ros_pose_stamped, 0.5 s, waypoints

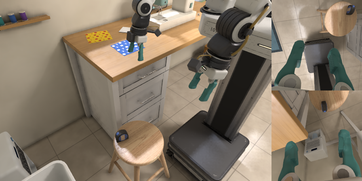R 412 -306 949, 15 -3 -99, 17 98 -1, 72. L 454 36 988, 22 -10 -97, -39 -92 1, 43. Camera 846 219 1332, -48 -58 -66, -77 64 -1
right_pose: {position: {x: 0.4124, y: -0.3064, z: 0.9491}, orientation: {x: 0.086, y: 0.993, z: -0.011, w: 0.076}}
right_gripper: {position: 0.0720}
left_pose: {position: {x: 0.4544, y: 0.0362, z: 0.9882}, orientation: {x: 0.973, y: -0.196, z: 0.117, w: 0.026}}
left_gripper: {position: 0.0427}

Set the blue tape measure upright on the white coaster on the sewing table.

right_pose: {position: {x: 0.4875, y: -0.2690, z: 0.8055}, orientation: {x: 0.139, y: 0.982, z: -0.018, w: 0.125}}
left_pose: {position: {x: 0.4575, y: 0.0401, z: 0.9813}, orientation: {x: 0.969, y: -0.211, z: 0.128, w: 0.029}}
